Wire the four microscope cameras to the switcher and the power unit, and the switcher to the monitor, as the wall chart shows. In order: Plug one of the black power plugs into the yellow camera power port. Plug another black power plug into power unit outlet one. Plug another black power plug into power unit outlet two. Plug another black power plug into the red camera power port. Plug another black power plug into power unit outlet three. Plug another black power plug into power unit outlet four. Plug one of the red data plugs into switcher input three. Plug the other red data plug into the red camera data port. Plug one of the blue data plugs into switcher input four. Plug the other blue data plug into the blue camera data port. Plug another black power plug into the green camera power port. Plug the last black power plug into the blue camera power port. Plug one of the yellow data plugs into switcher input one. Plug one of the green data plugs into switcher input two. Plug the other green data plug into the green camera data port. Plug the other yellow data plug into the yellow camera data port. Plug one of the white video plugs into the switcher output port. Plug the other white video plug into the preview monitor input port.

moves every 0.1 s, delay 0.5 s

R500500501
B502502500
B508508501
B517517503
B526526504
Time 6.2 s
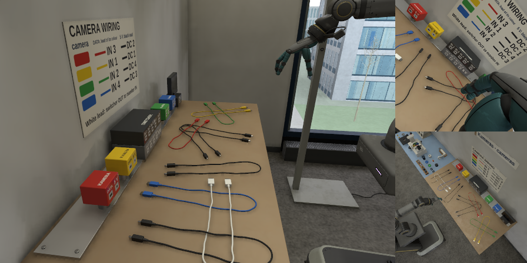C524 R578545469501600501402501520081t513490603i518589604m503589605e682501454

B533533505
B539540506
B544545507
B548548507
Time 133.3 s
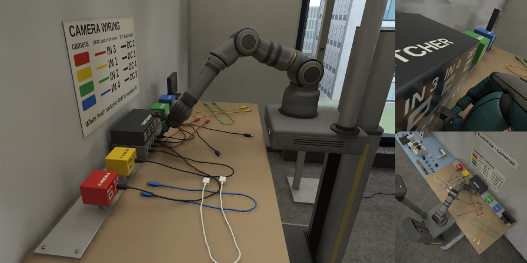C524 R465615500456589509507494600002t516528604i514547606m506538552e540525492

Rt500498500i500502500
Rt500495500i500507500m500500501
Rt499496500i499507500m500499505
Rt498497500i498505500
Rt498499500m500500505
Rt498500500m500500505
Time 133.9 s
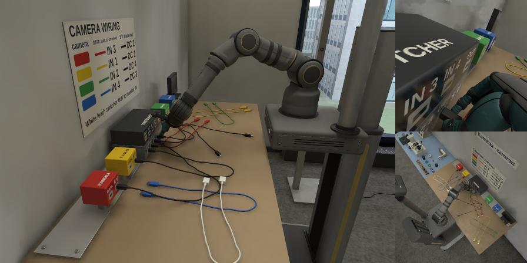C524 R465615500455589509507494600006t516525605i515550606m506538552e540525492

Rm500500502
Rm500500502
Rm500500502
hold
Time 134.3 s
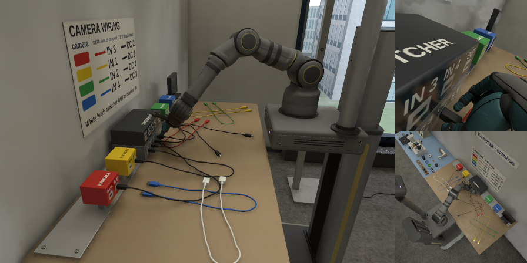C524 R465615500455589509507494600013t514522604i514556606m506537557e540525492

hold
R506494500
R513488499
R524480499499501501500
R535475500
R543473501498502501500
R549473502497503502500
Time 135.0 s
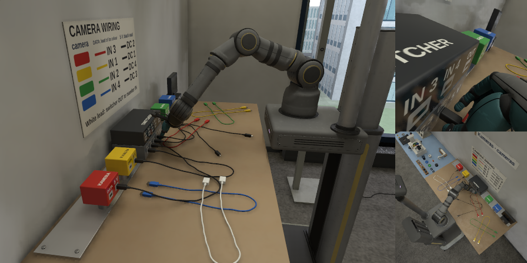C524 R465615500455589509507494600013t513522605i513557606m506537562e540525492

R552474503496504502500
R553475504496504502500
R550477504497504502500
R544480503497504502500
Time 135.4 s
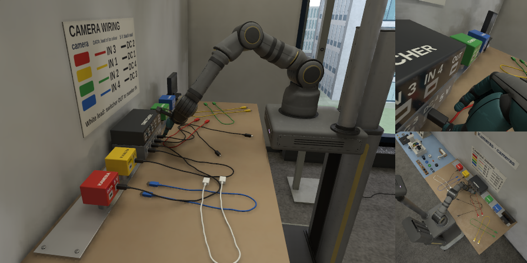C524 R472609499455589508507494600013t513522605i513557606m506537562e545515493

R535484502
R525488503498503501500
R515493502499502500500
hold
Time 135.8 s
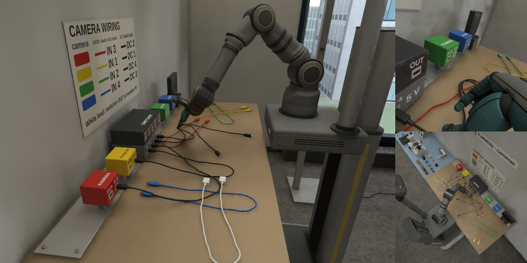C524 R485602499453588507510498599013t513522605i513557606m506537562e553505494

R503499501
hold
hold
hold
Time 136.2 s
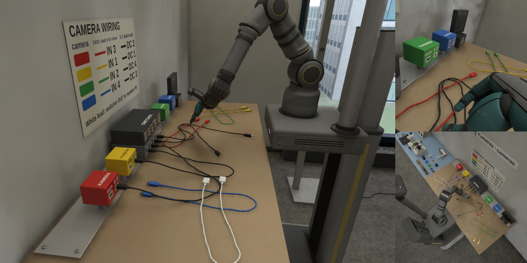C524 R498596500451587506514501599013t513522605i513557606m506537562e563497495

B501500500
B510498500
B524496500
B538493500
B542493500
B536494500
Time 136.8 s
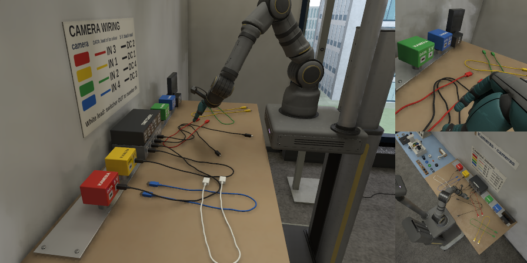C524 R499596500451587506514501599013t513522605i513557606m506537562e563497495

B520497500
hold
hold
hold
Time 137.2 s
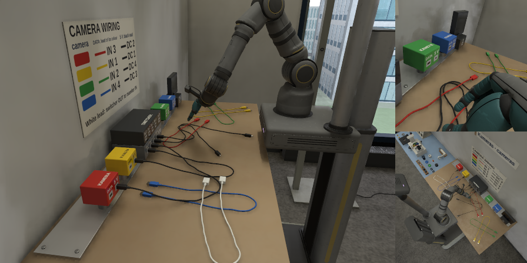C524 R489596504451587506514501599013t513522605i513557606m506537562e551497499

hold
R501501505500503500500i500501499
R504501509500507500500t500495500i500505499
R508502517500513500500
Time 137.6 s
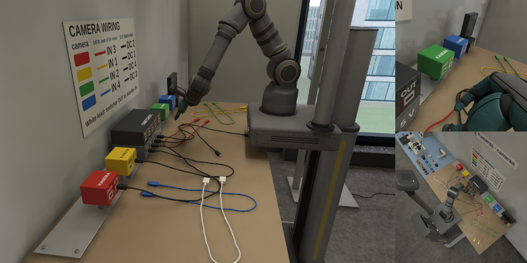C524 R482596506451587506514501599013t513522605i513557606m506537562e546497501

R510503523500518500500
R512504528500521500500
R513504530500523500500
R514504531500524500500
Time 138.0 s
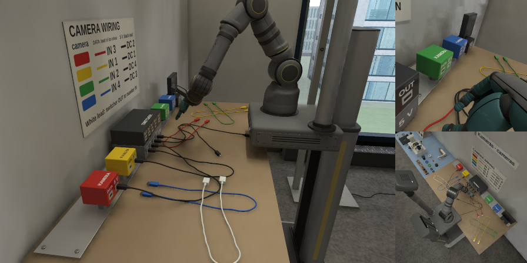C524 R482596506451587507516501599013t513522605i513557605m506537562e546497501

R514504531500525500500
R513504531500525499500
R513505531500525499500
R513504531500525500500
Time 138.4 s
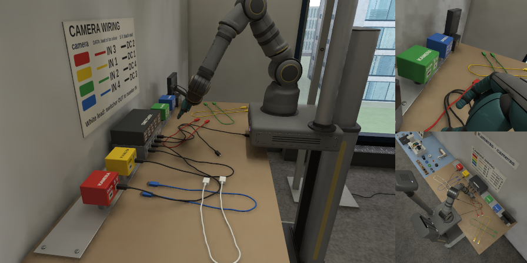C524 R486597513453587515533501594020t513517605i513561605m506537562e544498502

R514505531500525500500
R514504531500525500500
R514504532500524500500
R514505531500524500500
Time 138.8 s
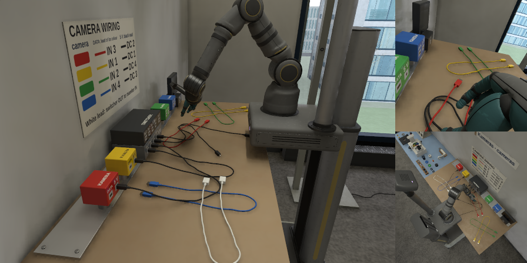C524 R490598522459587527556501583020t513517605i513561605m506537562e542499504

R514505530500524500500
R513507525500525500500
R512509520500525500500
R511510516500525500500
